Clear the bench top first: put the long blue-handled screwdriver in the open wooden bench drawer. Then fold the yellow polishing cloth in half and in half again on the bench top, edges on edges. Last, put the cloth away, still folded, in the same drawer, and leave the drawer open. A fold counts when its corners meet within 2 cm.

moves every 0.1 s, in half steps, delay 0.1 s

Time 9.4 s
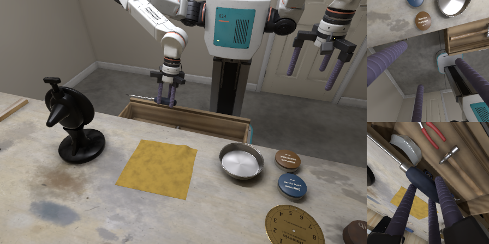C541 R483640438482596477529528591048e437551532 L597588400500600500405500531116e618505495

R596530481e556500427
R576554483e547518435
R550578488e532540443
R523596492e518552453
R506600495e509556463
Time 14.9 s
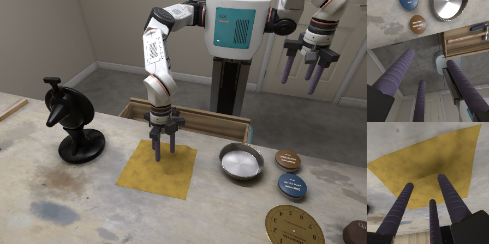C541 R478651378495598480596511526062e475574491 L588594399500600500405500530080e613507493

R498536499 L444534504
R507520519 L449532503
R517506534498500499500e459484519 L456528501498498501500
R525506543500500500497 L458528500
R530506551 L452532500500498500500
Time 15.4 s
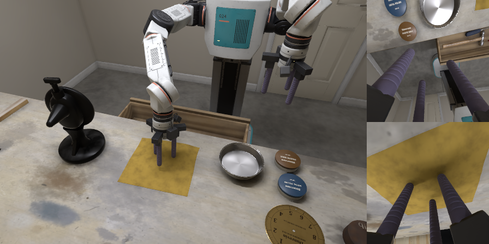C541 R480657382494597478596512525061e471574492 L573604399500600500404500529080e604511489

R536508559 L444538498
R537508564501502498490 L440542498
R537506564502502499505e472474525 L439542500
R537506564502502501510 L439540500499498502500
R534500559502500499530 L440540498
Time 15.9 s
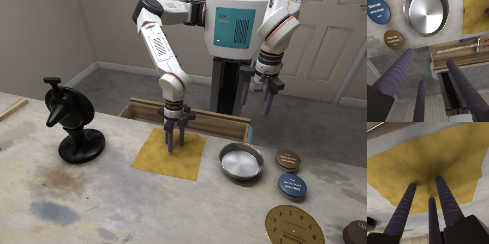C541 R490657397494597477596512524059e462563500 L557616398500600501404500528080e594519484

R512468541504494499500 L440540498
R486434519508486500500e487484515 L438540498498498499500
R467436511511476499500e485502508 L440538498
R456464514515470498500e484520504 L439538500e471548472
R450482512517468499500 L438540498e479552464
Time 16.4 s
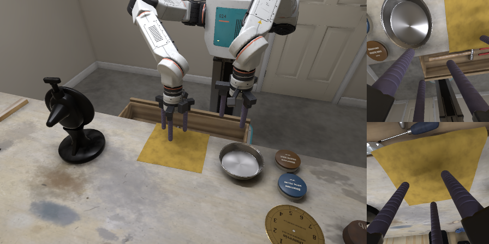C541 R486647403496598483592510537080e458558504 L542626397501600500404501527080e585527480

R451488510516466501500 L439538494e477554466
R450490512515466500500 L441538495e476560463
R452490513515468500500 L441538495e476564468
R459488511513474500500 L439536496e474572469
R470492510510480501500 L441534495e476576468
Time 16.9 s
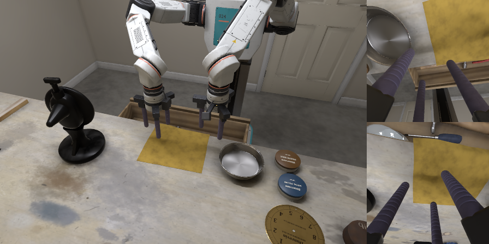C541 R471644406501600498575501566080e455565504 L522638395501600500404501527080e578543472

R486494506506488502500 L451530496e478572475
L463522497
R503498503 L482512499
hold
hold
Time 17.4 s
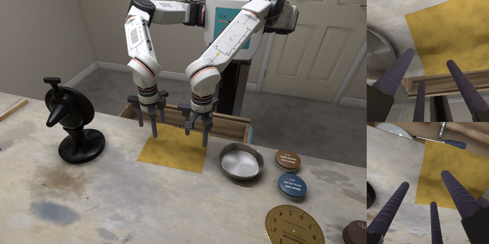C541 R469643406500600500571500570080e456565504 L513643394501600500404501527080e574554468

hold
L503498503
hold
R504498501 L505498504
L507496504
hold
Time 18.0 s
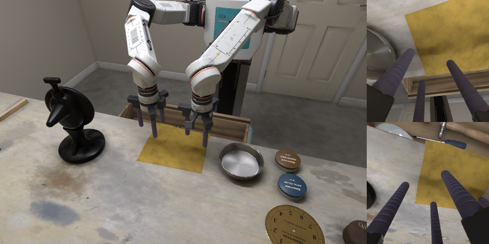C541 R469643406500600500571500570080e456565504 L513643394500600500404500527080e574554469

hold
hold
R506518500 L498518506500498500500
R511538497500498500500 L494540506
R514554494500496500500 L492556506500498500500e497548482
R512556493 L494558505499496502500
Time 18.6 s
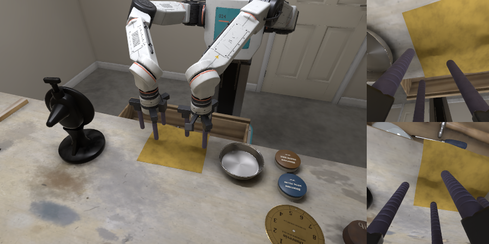C541 R470648406500600500571500570080e457567502 L513648395501600500403501526080e573556468

R509548499 L499548504
R506532502498498499483 L501532504500500500483
R503514503 L503514505
R505508504500500500490 L503506505500500500467
R504508501501500502490 L501508502
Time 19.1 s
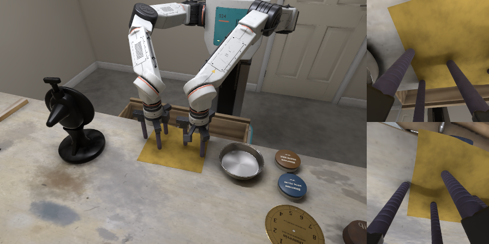C541 R472658405501600500570500572073e458572500 L511658395500600500403500525064e572562466

R500508500501500502490 L504508499500500500490
R501508502499500502490 L504508501500500500490
R499508504499500502490 L506508502499500498490
R497510503501500502490 L506508502499500498490
R499510502501500502490 L506510500499502498490
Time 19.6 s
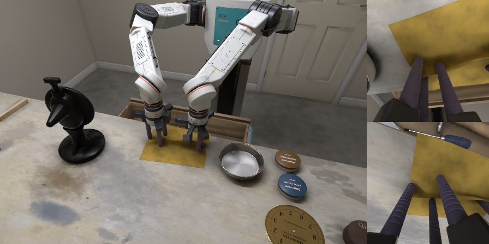C541 R473658404501600499570500572057e458572500 L510658395499600500403499524033e572562466

R498510501501500504490 L507510498501502498490
R497510503501500502490 L507510498501500498490
R497508503501500502490 L509508499499500498490
R497506503501500504490 L508506500499500498492
R494506505501500504490 L508506500499500498494
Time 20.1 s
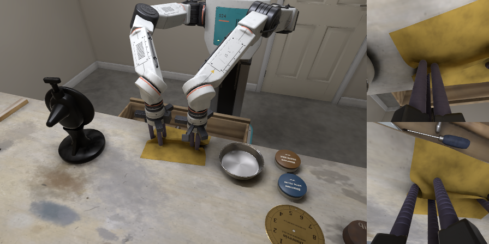C541 R474658404502600499570499571038e459572500 L510658395498600500403498525012e572563466

R495506503501500502490 L508506500499500498495
R495506503501500502490 L508506500499500498495
R494506505501500502490 L508506500501500498495
R494506505501500502490e503512497
R495506503501500502490e503516497
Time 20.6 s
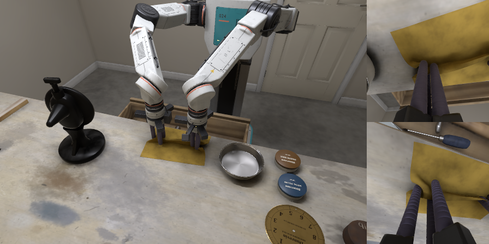C541 R474658404501600500570499572019e459573500 L510658395499600500403499524009e572563466

R497506503501500502491
R494506505501500502494
R494506505501500502495
R494506505501500502495
R497502503501500502495 L508502500
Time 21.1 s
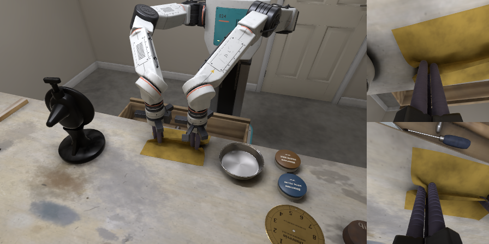C541 R474658404501600500570499572009e458573500 L510658395499600500403499524009e572563466

R498484506501500502495 L508482502
R501460509 L506460508
R508440515499502502500 L504440516
R513434525 L507434525500502500500
R515436534500502500500e486470519 L513436533500504500500
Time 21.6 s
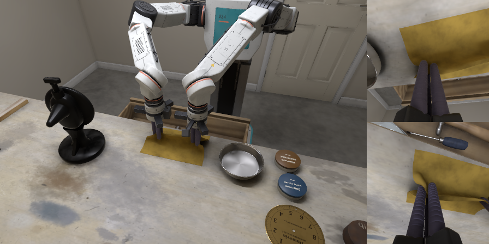C541 R474651405500600500570500571009e457568502 L510651396500600500403500524009e573557468

R514440542501504498500e480470525 L516442538501504498500e522450511
R518452551501504498500e478470531 L517452547501504498500e531450509
R522464559502504501500e477470533 L521464554502504501500
R524478566502504501500e475476534 L523476561502504501500
R525488568e474480536 L526488566
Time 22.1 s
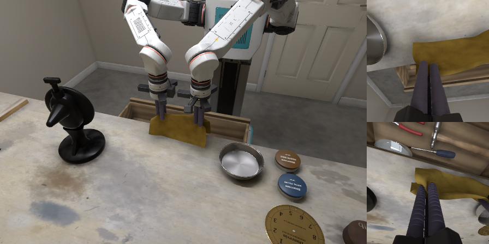C541 R478637418500600499572501569009e450557512 L513637407500600499404500528009e579538474

R524498572502502499500e474486536 L525498568
R525502570502504499500e477490533 L524502566502502501500
R522502559e482494526 L520502556502504501500
R518502545 L516502543
R511500524 L510500522
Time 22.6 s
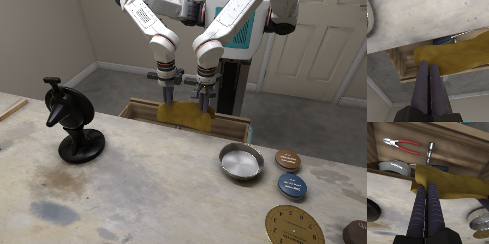C541 R484636436500600499574500567009e442552523 L519637425500600500405500530009e584525483

hold
L504498501
hold
hold
hold
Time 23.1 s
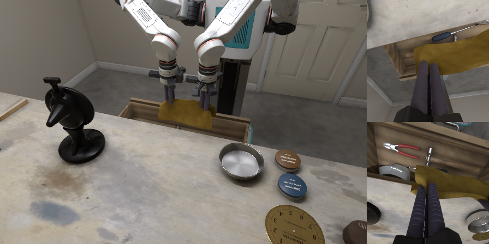C541 R485637438500600500574500567009e442551524 L520637427500600500405500531009e585523484

hold
hold
R503516503 L502516501
R503534503 L503534503
R503550503 L503550505
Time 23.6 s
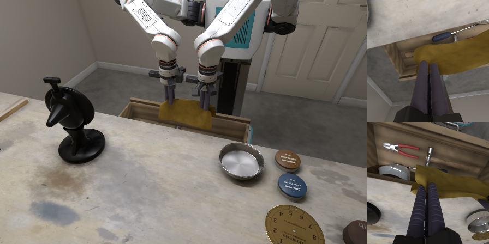C541 R485638439500600500574500567009e441552524 L520638427500600500405500531009e584524484

R502556501e496534484 L502556501
R497552489 L498552487
R492540472 L492540470
R488524459 L489524459
R486512450 L487512452
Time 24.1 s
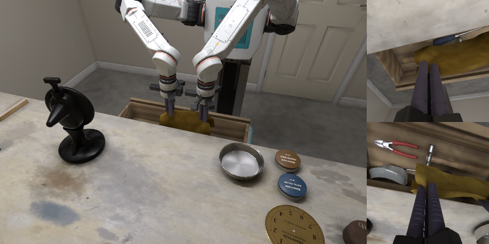C541 R484652436500600501574499567009e442559520 L519652424500600501405500531009e580532479

R487506448e521526467 L486506450
R484504449 L487504448
R484504449 L485504447
R482502449 L485504447
R482500449 L487502448
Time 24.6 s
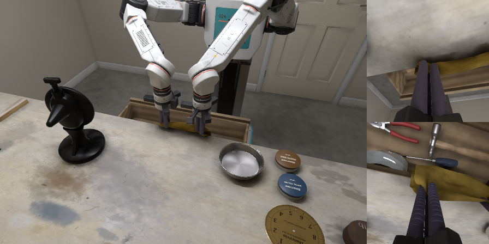C541 R479655420501600501574499567009e450565509 L514655409500600501405500531009e577547470

R484500449e532530464 L489500448
R484500451e534532464 L488500450
R484502455e536532465 L489502453
R490500472 L494502471
L499498489
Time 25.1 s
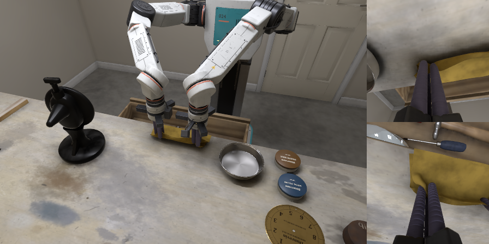C541 R474656407501600501574499567009e456570502 L510655395500600501405500531009e574561465

R502494501
L505496506498500499500
hold
hold
R501498502500502500521 L504498501500500500521
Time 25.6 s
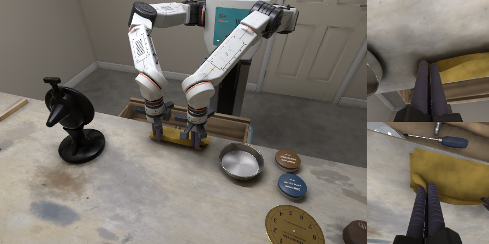C541 R473655406500600500574500567009e457571501 L510655394500600500405500531009e573563465

R501494502 L506494502
L505494504
R501492502 L505492504
R496474501495498503500 L507474498495500503500
R487452500490500505500 L513452491491500503500
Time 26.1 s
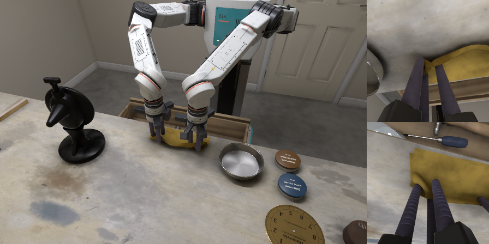C541 R473655406500600500575500567030e457570501 L510655394500600500405500531030e574563465

R484436512489500503500 L525436499491500503500
R483434528491500501500e471468533 L533434514493500504500
R481432540e467474540 L541432523495500503500
R484434547498500501500 L546434527
R487446542 L541446525500500500500
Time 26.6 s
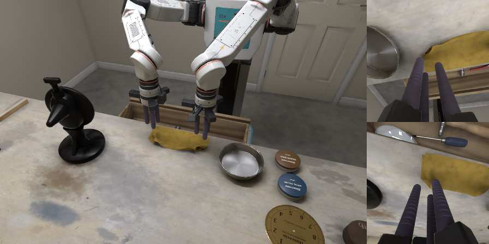C541 R468638412498600492574507566030e447559514 L518638396497600492405500531030e582538472

R490458533 L532460520500500500500
R494478519 L520478510
L508492502
R502500501
hold
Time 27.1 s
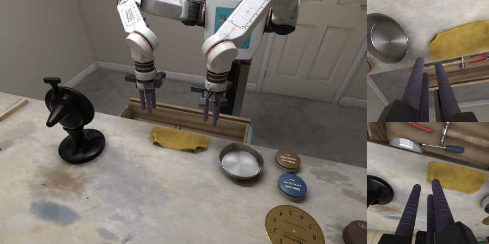C541 R465631417498600491574507567030e445555518 L523630399497600492405500531030e586532474

R506498502500502500540 L505498504498502499490
R515502492500508500540 L516498509496508499500
R525508480500516500540 L529504513492516500500
R537516469502524499540 L543508515488522498500
R545520463502530499536 L551510520486526498500
